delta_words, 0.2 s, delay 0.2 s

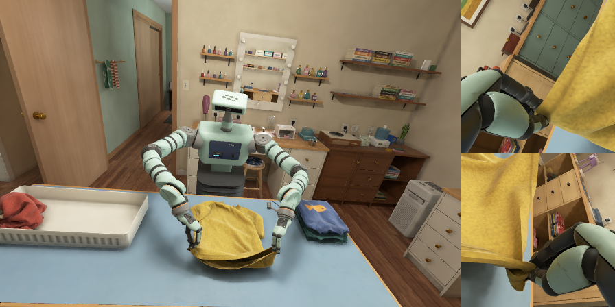R -71 610 541, -2 96 -29, 88 -12 -46, 0, tips 10 42 101, 17 47 105, 4 42 102. L 237 606 545, 3 95 -32, 44 28 85, 0, tips 11 -42 102, 18 -46 106, 3 -43 104. Base. Camera 1514, 5 41 91, 99 -11 0

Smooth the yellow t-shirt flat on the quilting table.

R left 9 up 44 away 28 tipaway 1 cw 2 tipright 3t505518490i499481491m500496498 L left 8 up 42 away 32 tipaway 3 ccw 4 tipleft 2t505482490i498518491m501506497
